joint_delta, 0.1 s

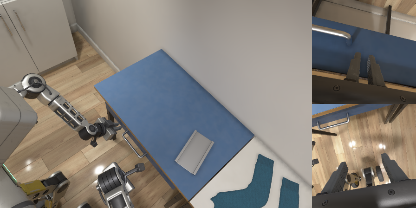R joints 108 68 -104 139 -98 79 78, 349 -220 941, 27 5 -96, -11 -99 -8, 69. L joints 76 16 -119 89 -163 58 -74, 538 32 742, 73 -10 -67, 13 99 0, 15. Torso joints 368. Base. Camera 235 -361 1789, 45 28 -85, 67 -73 11

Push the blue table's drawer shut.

R500500500500500500500507 L524541500599503542507513 B500500500
